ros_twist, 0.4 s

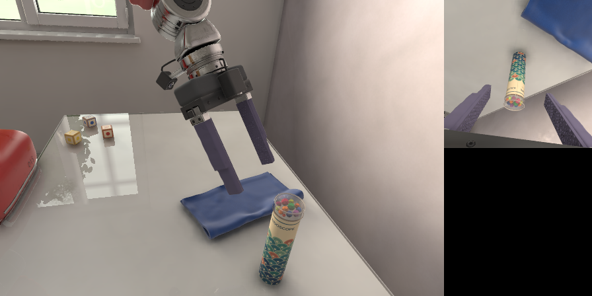R 645 -255 206, 37 -44 -82, 77 64 1, 96. Camera 493 -580 455, 25 82 -51, 97 -25 7

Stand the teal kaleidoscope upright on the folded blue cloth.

twist: {linear: {x: 0.021, y: -0.030, z: -0.051}, angular: {x: 0.00, y: 0.00, z: 0.00}}
gripper: {position: 0.089}
